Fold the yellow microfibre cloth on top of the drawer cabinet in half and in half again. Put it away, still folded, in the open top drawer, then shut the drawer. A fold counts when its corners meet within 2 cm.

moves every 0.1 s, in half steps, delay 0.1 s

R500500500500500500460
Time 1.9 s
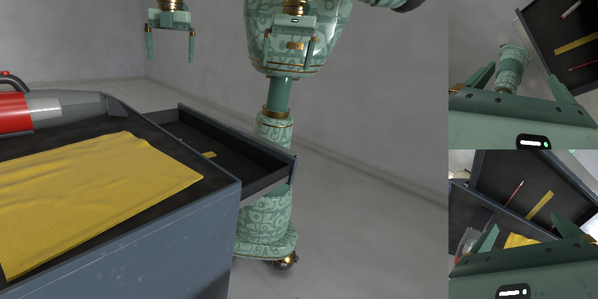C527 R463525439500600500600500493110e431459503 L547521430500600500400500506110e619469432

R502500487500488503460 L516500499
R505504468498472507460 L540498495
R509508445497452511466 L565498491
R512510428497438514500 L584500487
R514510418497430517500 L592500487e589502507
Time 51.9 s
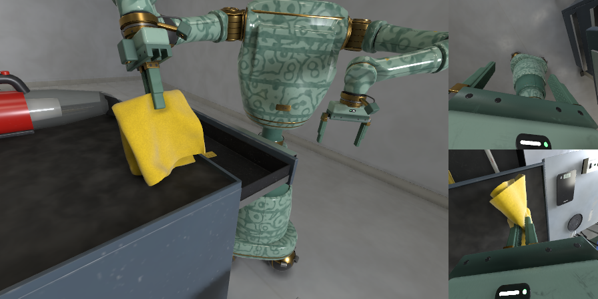C527 R472539362525592471561462430009e455505447 L599575422500600500400500506110e668499431

R469532539486500488500
R470534535483500486500
R470534535483500483500
R470534535482500481500e468536567
R471536536480500483500
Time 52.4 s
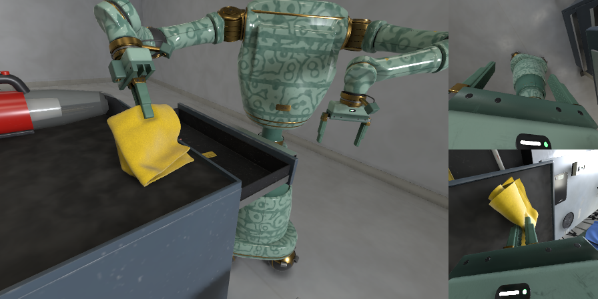C527 R463548372536584459555446436009e443514464 L599575422500600500400500506110e668499431

R471536536482500484500
R471536533482500484500
R471536533482500484500
R470536535483500486500
R470532537485500487500
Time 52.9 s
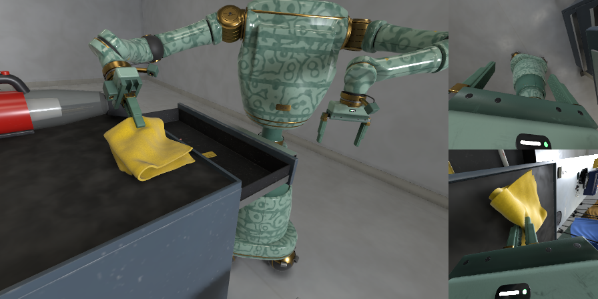C527 R455558381547570446546429447009e436520481 L599575422500600500400500506110e668499431

R471528533486500488500
R475524529489500491500
R486516517
hold
hold
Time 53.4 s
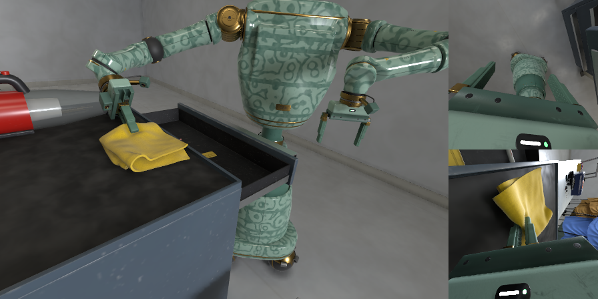C527 R449564388551562441540422453009e434522491 L599575422500600500400500506110e668499431

R502498501498498499500
hold
hold
hold
R512484492505500504500
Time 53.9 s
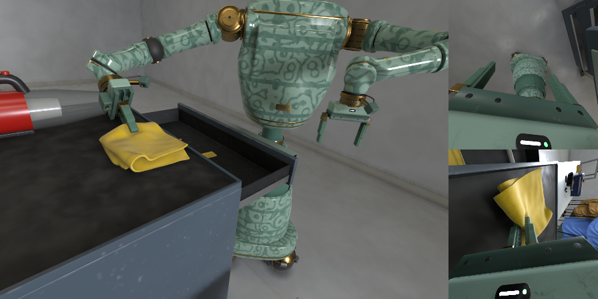C527 R449564388552562441540421453009e434522491 L599575422500600500400500506110e668499431

R523466483509500508500
R531452474514500512500
R535444469515500513500
R536440468517500514500
R538440469517500514500
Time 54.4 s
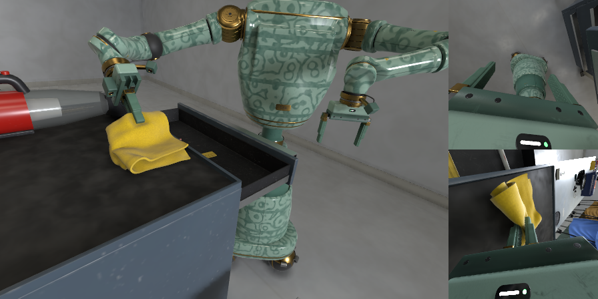C527 R456554382546572448547431446009e435519484 L599575422500600500400500506110e668499431

R540442469518500516500
R546444469520500517500
R552444468520500517500
R556444469518500519500
R558446471518500519500
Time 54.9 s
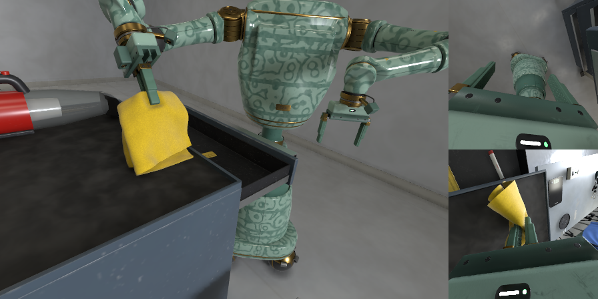C527 R468539373535585461556448436009e441513466 L599575422500600500400500506110e668499431

R559448475520500517500
R568462485515500513500
R578480499511500509500
R579496510506500505500
R570506514505500504500
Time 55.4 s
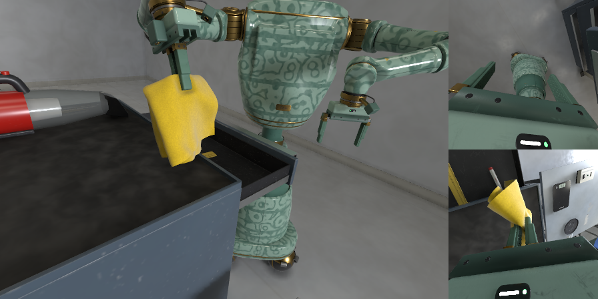C527 R486529369524593473561464430009e452503449 L599575422500600500400500506110e668499431

R545524513
R515538513501500498500
R484540521497500495500
R467532529494500495500
R460530534491500492500
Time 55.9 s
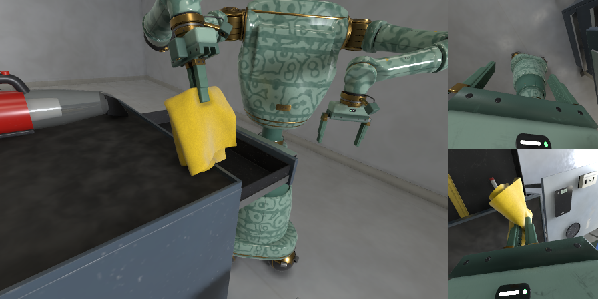C527 R492537373525593472561463430009e452507450 L599575422500600500400500506110e668499431

R460528534489500491500
R460530531488498489500
R461530530485498487500
R462532531483500486500
R462532531483500486500
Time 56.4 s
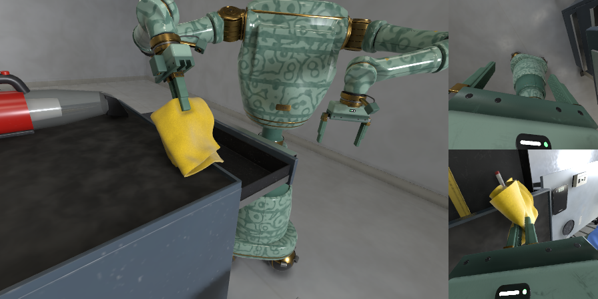C527 R481545381533586462557449435009e441514467 L599575422500600500400500506110e668499431

R464532529483500486500
R464532529485500484500
R464534529483500483500
R464534529482500484500
R465532531483500486500
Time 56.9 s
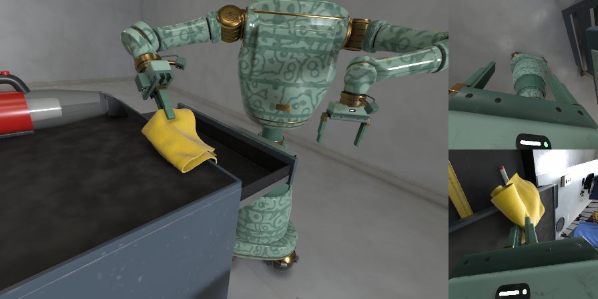C527 R471554389544575450549433444009e433515486 L599575422500600500400500506110e668499431

R465532534485500487500
R465530534486500488500
R464526532486500488500
R467518532488500489500
R474510527491498492500
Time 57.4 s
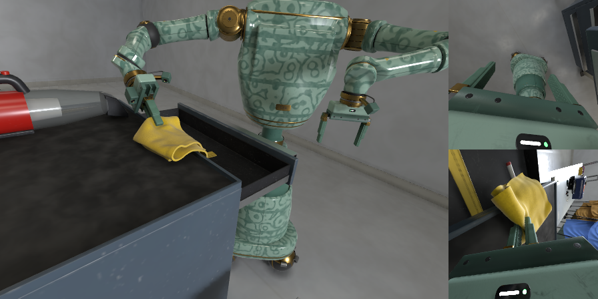C527 R462562398552562441541422453009e430509499 L599575422500600500400500506110e668499431

R486504517
hold
R500500500498500499500
hold
hold
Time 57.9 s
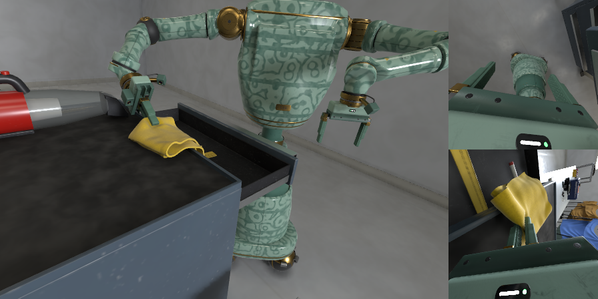C527 R459563401554559440539420455009e429506502 L599575422500600500400500506110e668499431

hold
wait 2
R498498499498504499500
R496498499500508500500
R493498499500512500500
R490498499500514500500
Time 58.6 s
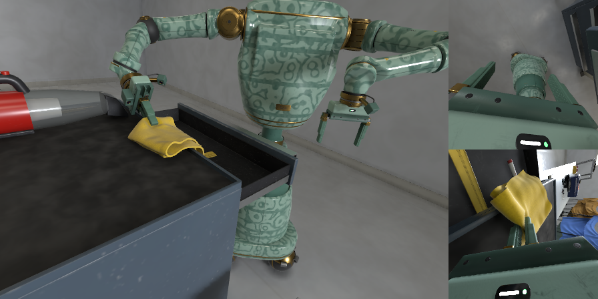C527 R458563400551559438537420454009e429505502 L599575422500600500400500506110e668499431

R489498498500514500500
R490498496500514500500
R491498498500514500500
R493500499500512500500
R496500499
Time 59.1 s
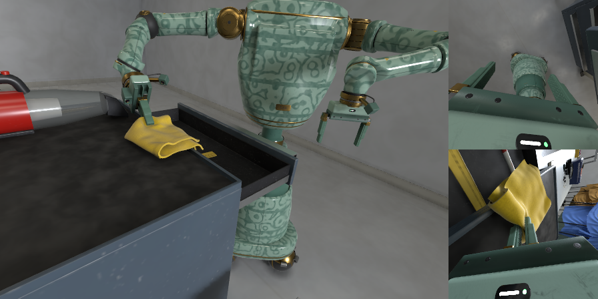C527 R455563400543560432532420449009e428501503 L599575422500600500400500506110e668499431

hold
R500498500
hold
hold
hold
R500500500502500501525
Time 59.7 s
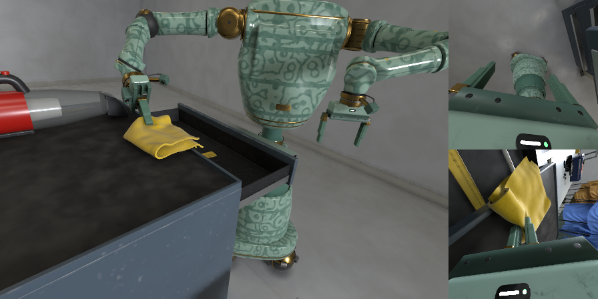C527 R455563400542560432531420449009e428500504 L599575422500600500400500506110e668499431

hold
hold
hold
R500498503
R495492509504500501500
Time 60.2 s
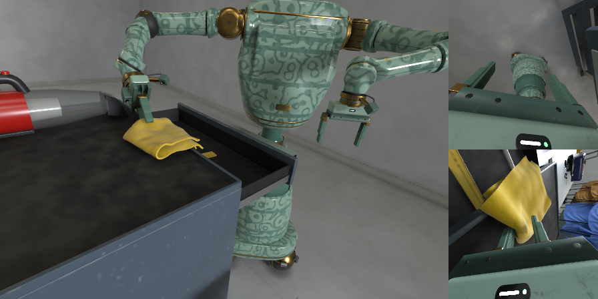C527 R455563400541561432532420448034e428501503 L599575422500600500400500506110e668499431

R491488516509500505500
R489482522512500508500
R485478527513500509500
R485476529516500509500
R489474528519498511500e505442494
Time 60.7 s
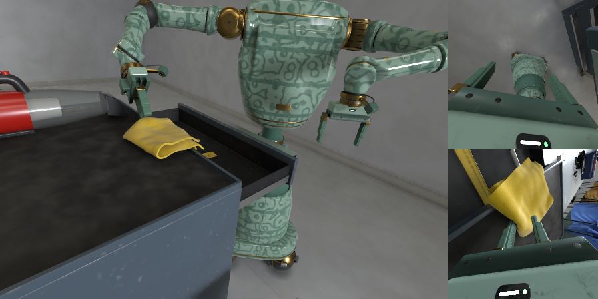C527 R452560404538568437535426442034e428492504 L599575422500600500400500506110e668499431

R501466520525494517500
R514460512531490522500
R524458503536490523500e518434446
R536464492537490524500e533414417
R551482475533488523500e551410390
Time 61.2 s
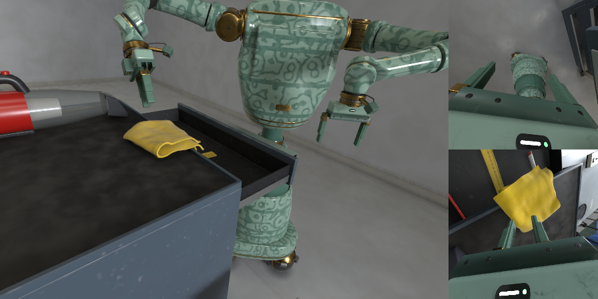C527 R454550408527588461550452428034e430476498 L599575422500600500400500506110e668499431

R563498462528490522500e567422378
R566508454525492520500 L500500500
R566510452524494518500e577470384
R563510452524494518500e568498398
R561510455521494518500e565514408
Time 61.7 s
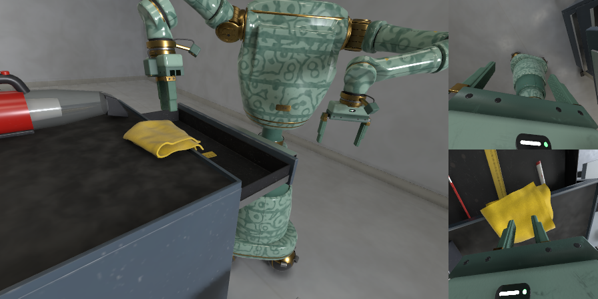C527 R468550398512598485562481424034e448459468 L599575422500600500400500506110e668499431

R553510461518494516500e557520425
R542506470514496512500e546520444
R520502486508498507500
hold
R499498502
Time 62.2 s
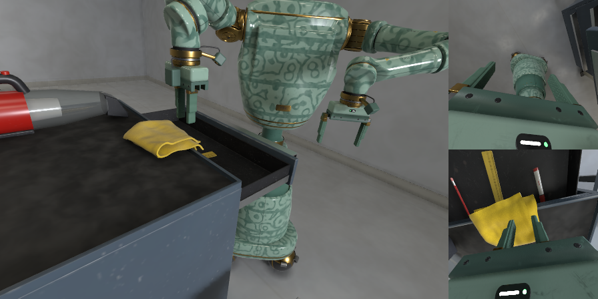C527 R480552389500600501566501425034e461463450 L599575422500600500400500506110e668499431

hold
R500504500498500499503
R501522498e491520495
R501540498e488538489
R500548497e486546488
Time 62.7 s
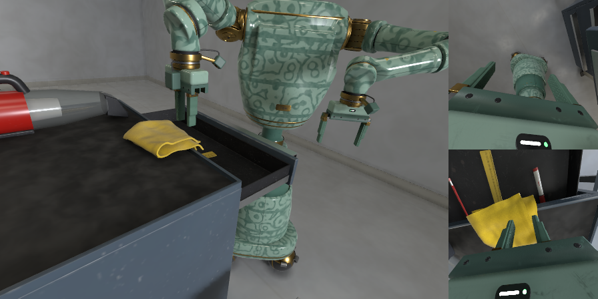C527 R480554389500600500566500425037e460465450 L599575422500600500400500506110e668499431

R500546497e489544488
R501534498e497526492
R502522501e498516496
R500508500
hold
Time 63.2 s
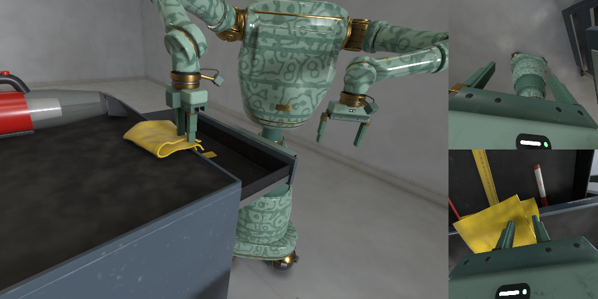C527 R480564388500600501566500425037e459473447 L599575422500600500400500506110e668499431

hold
R502500501500500500495
hold
hold
R499500502500500500495
hold
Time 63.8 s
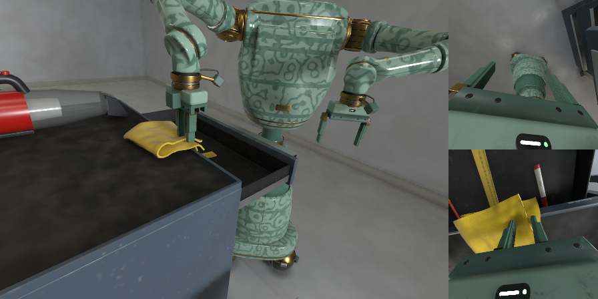C527 R480565388500600500566500425032e459474447 L599575422500600500400500506110e668499431

R500498500500500500495
hold
R502500501500500500495
hold
R500500500500500500495
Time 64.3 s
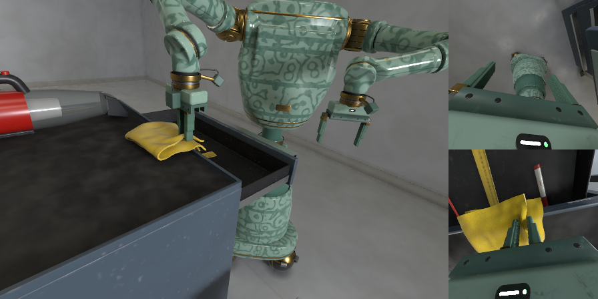C527 R480565388500600501566501425017e459474447 L599575422500600500400500506110e668499431

hold
R500500500500500500497
hold
R500500503500500500497
hold
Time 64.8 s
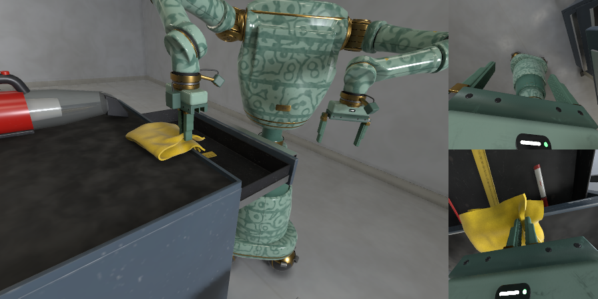C527 R480565388500600501566501425009e459474447 L599575422500600500400500506110e668499431

hold
R500500500
R501496498500500500497
R501492498
R503490497
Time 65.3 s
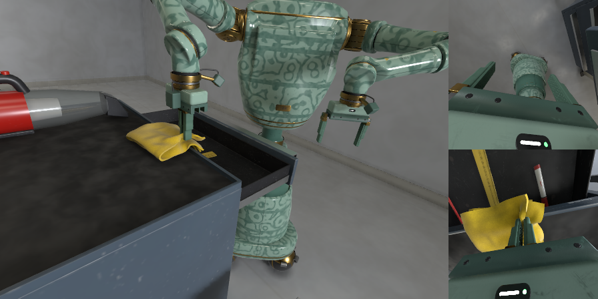C527 R480564388500600501566501425005e459473447 L599575422500600500400500506110e668499431

R503488497498500499505
R503490497
R503494500500500500500
hold
R500500500
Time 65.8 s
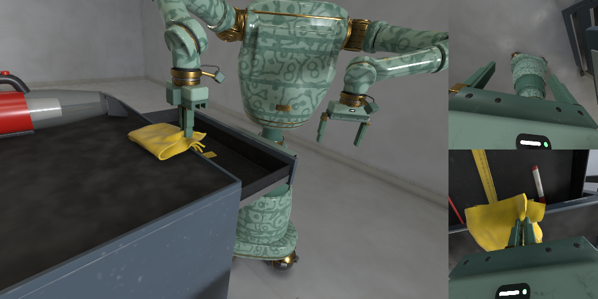C527 R481562388500600500566500425005e459473447 L599575422500600500400500506110e668499431

hold
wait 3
R501498498
R502498494
R506496490
R506496487
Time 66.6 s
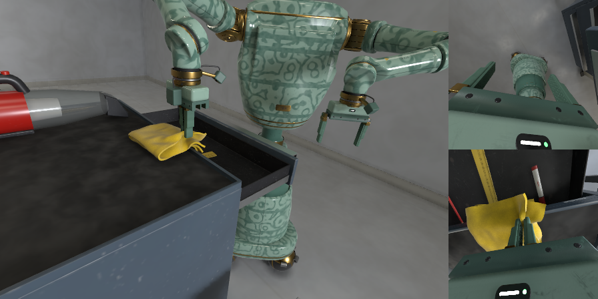C527 R481562387500600501566500425005e460473447 L599575422500600500400500506110e668499431

R506496487
R506496487
R505496488
R504498493
R503498497
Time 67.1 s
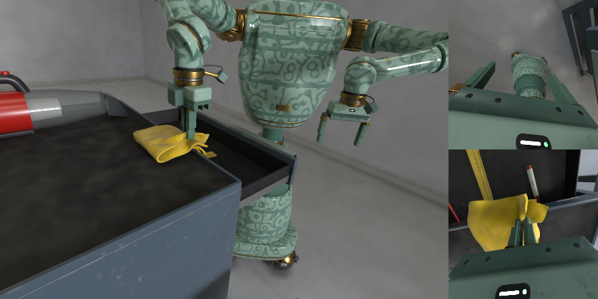C527 R483562383500600501566500425005e462474444 L599575422500600500400500506110e668499431

R501498498
hold
hold
hold
R499500502500500500535
hold
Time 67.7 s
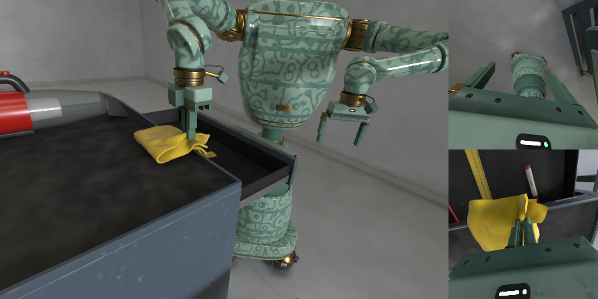C527 R483561383500600501566500425005e463474444 L599575422500600500400500506110e668499431

hold
hold
hold
hold
R502496501
R502488501e496500502
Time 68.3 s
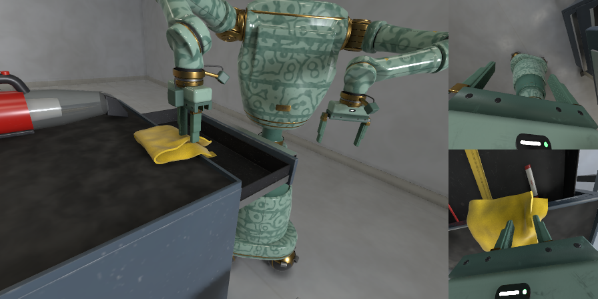C527 R483562383500600501566500425040e463474444 L599575422500600500400500506110e668499431

R499480502e489502506
R496472502e488496511
R489462504e488488514
R478446507e483478522
R468436512e477476530
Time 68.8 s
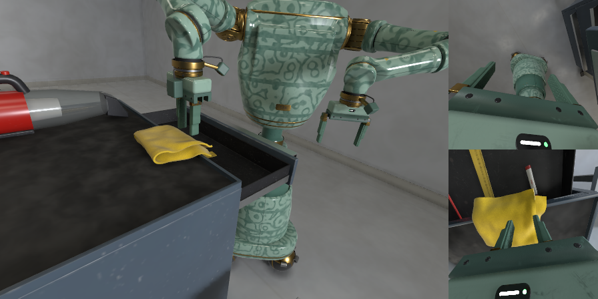C527 R482556383500600501566500425040e460472446 L599575422500600500400500506110e668499431

R461426514e480468533
R460428513e482472530
R467440511
R476458509
R488480505
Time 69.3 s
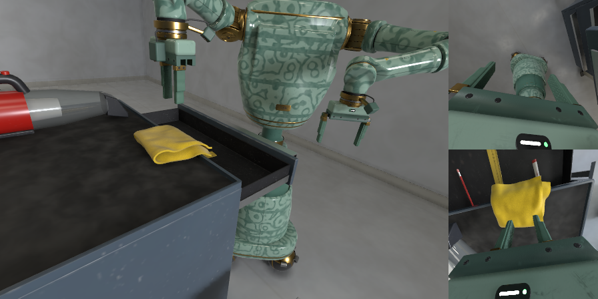C527 R473540386500600500566500425040e455466454 L599575422500600500400500506110e668499431

hold
hold
hold
R505480504
R509458508
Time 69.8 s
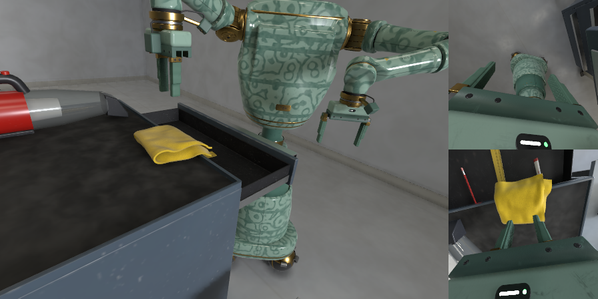C527 R471536386500600501566500425040e455465455 L599575422500600500400500506110e668499431

R514438512e498480514
R515428516e497482516
R512432513e498484514
R511448509e498494509
R506470505500500500500
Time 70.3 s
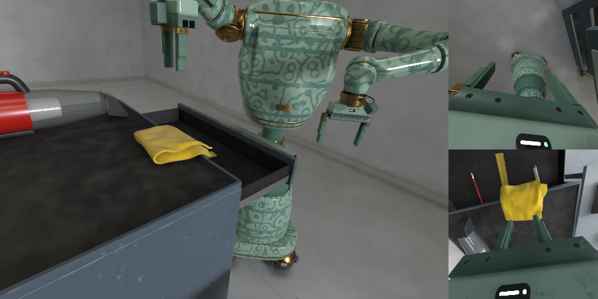C527 R474521389500600500566500425040e455460458 L599575422500600500400500506110e668499431

R503490503
hold
hold
hold
R497498503
R489494504499502502500
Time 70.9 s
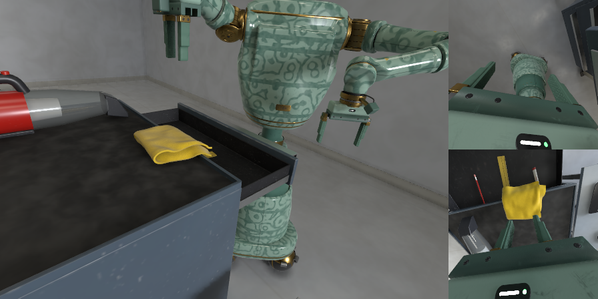C527 R475517389500600500566500425040e454459459 L599575422500600500400500506110e668499431

R478488507497504503500
R468484512496506502500
R460480515496510502500e485488529
R450474520494512500500e484482537
R441472525493514502500e479482545
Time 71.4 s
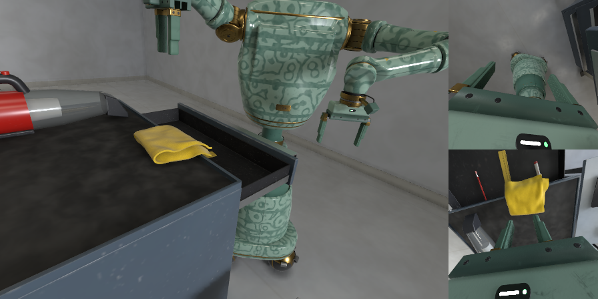C527 R469514392499600498562499422040e452458463 L599575422500600500400500506110e668499431

R434470533492516501500e474486554
R430472537493520499500e474490557
R427474545493520496500e473494561
R427478550493520496500e471500567
R429486554492520493500e468506573
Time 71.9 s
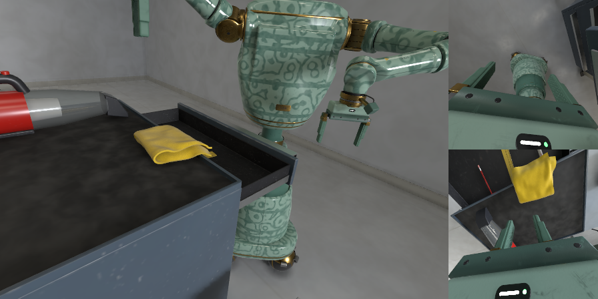C527 R453508399499600492551494414040e445455477 L599575422500600500400500506110e668499431

R434494557491520489500e468514573
R440504559491520486500e468524573
R450514557493518483500e469538569
R462522552492516479500e469550563
R476532543491514476500e470562559
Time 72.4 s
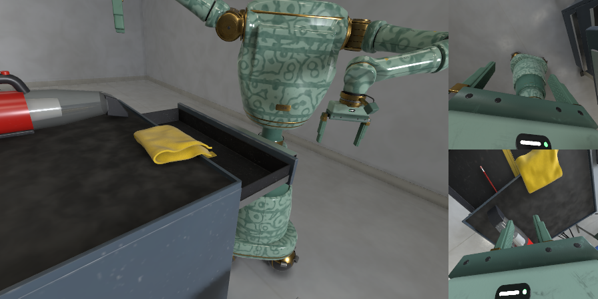C527 R436506414506598483533482408040e436461497 L599575422500600500400500506110e668499431

R491540532491510476500
R504544520493506475500
R516546506493502475500e480588511
R521546497497500476500e484594494
R525544487501496480500
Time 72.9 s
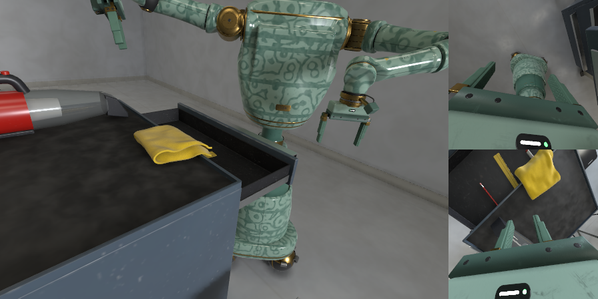C527 R434517422528592472518467407040e429481507 L599575422500600500400500506110e668499431

R530540475505494486500e495584454
R540534463505490491500e504576437
R555518449503484497500e512562423
R561508442502482501500e518546415
R565494437500482506500
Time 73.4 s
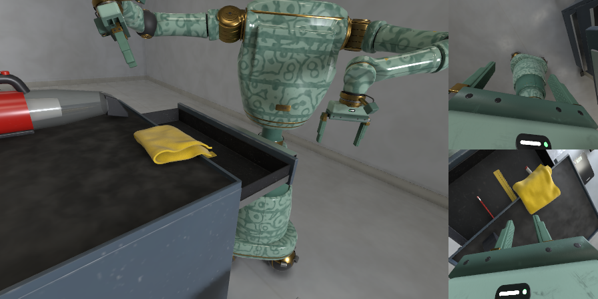C527 R444527414541589478522467408040e429502494 L599575422500600500400500506110e668499431

R567484439501480511500
R566480443502480515500e532496411
R561484452504482517500e529478427
R547490464507486519500e526470443
R536492473508488521500e525466450
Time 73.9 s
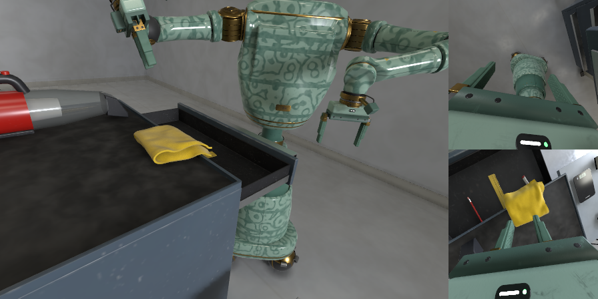C527 R461524398534593487541473413040e437504471 L599575422500600500400500506110e668499431

R526492480510492522500e524466457
R520490483507494522500e522464463
R513488485506494521500e518462473
R508486488504496520500e517468478
R505486491504498520500e516470482
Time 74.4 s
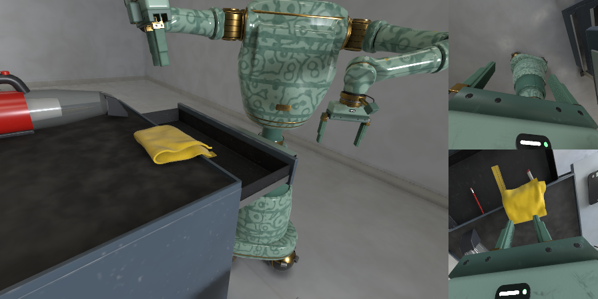C527 R467522392516599497552489415040e443494460 L599575422500600500400500506110e668499431

R501486493504498517500e514472483
R500486494502498513500e512478486
R500490497501498511500e508482491
R500492497501500508500
hold
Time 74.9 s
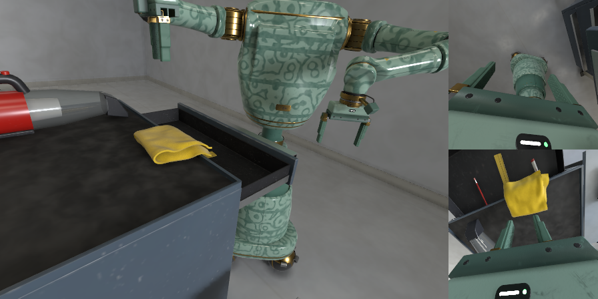C527 R468518390502600500555499416040e446488456 L599575422500600500400500506110e668499431

R500496500
hold
hold
R500504500500500500518
R497526497
R493554496
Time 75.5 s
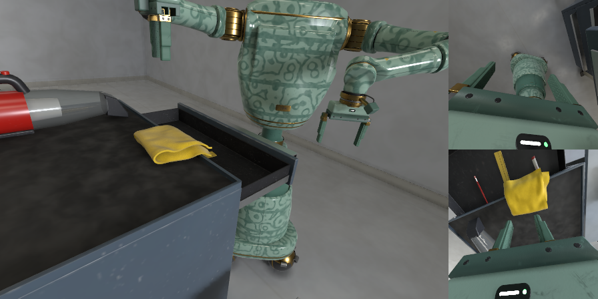C527 R468518390500600500554500416058e447487455 L599575422500600500400500506110e668499431

R490576494
R487588491
R488590489
R488590489
R489592491
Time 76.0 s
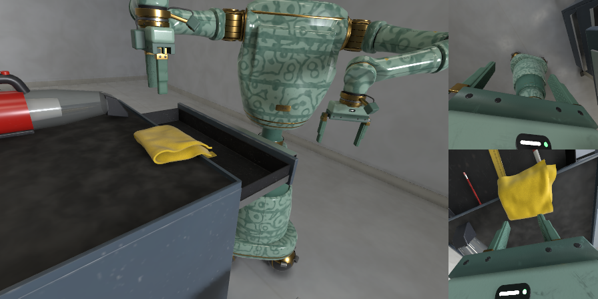C527 R465537388500600501554500416058e446498456 L599575422500600500400500506110e668499431

R489588491
R491582492499498502500
R494574495
R497560497e507536504
R498544499
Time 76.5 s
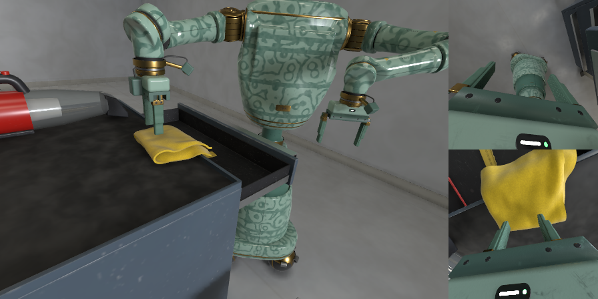C527 R463560385500600501555501416058e447510456 L599575422500600500400500506110e668499431

R500528500
R500516500
R500510503
hold
R499504502
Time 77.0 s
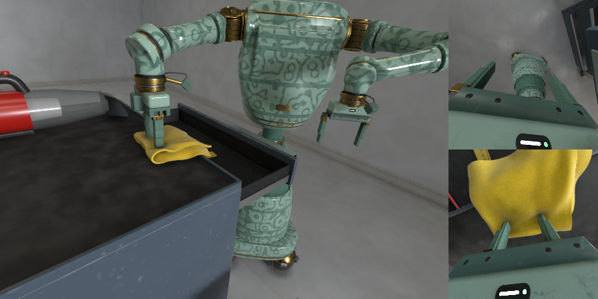C527 R463567385500600500555500417058e448514456 L599575422500600500400500506110e668499431

hold
hold
R498504499500494500500
R498504493500486500500
R496504489500480500500
R496504486500476500500
